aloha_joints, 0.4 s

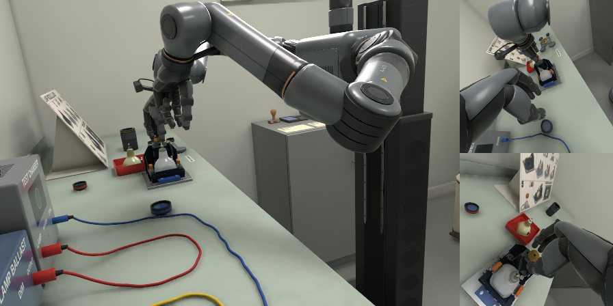R joints 101 53 -94 108 83 -104 144, 575 -141 121, 0 0 -100, 31 -95 0, 32, tips 16 22 123, 26 71 124, 6 71 124, -13 40 66. L joints 52 54 -22 114 92 -87 -11, 535 111 193, 0 0 -100, -31 95 0, 31, tips 16 -23 124, 26 -70 125, 6 -71 125, -13 -41 66. Torso joints 579. Base. Camera 637 889 322, -25 -93 -26, -95 28 -10
[0.900, 0.945, -0.383, 1.986, 1.613, -1.523, -0.192, 0.32, 0.016, -0.023, 0.124, 0.026, -0.070, 0.125, 0.006, -0.071, 0.125, -0.013, -0.041, 0.066, 1.766, 0.918, -1.635, 1.886, 1.456, -1.807, 2.516, 0.33, 0.016, 0.022, 0.123, 0.026, 0.071, 0.124, 0.006, 0.071, 0.124, -0.013, 0.040, 0.066, 0.579, 0.000, 0.000, 0.000]

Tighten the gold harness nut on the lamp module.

[0.903, 0.945, -0.384, 1.990, 1.612, -1.524, -0.188, 0.32, 0.016, -0.024, 0.124, 0.026, -0.070, 0.125, 0.006, -0.071, 0.124, -0.013, -0.041, 0.066, 1.751, 1.024, -1.645, 2.018, 1.304, -1.675, 2.283, 0.34, 0.016, 0.022, 0.123, 0.026, 0.070, 0.124, 0.006, 0.071, 0.125, -0.013, 0.040, 0.067, 0.579, 0.000, 0.000, 0.000]
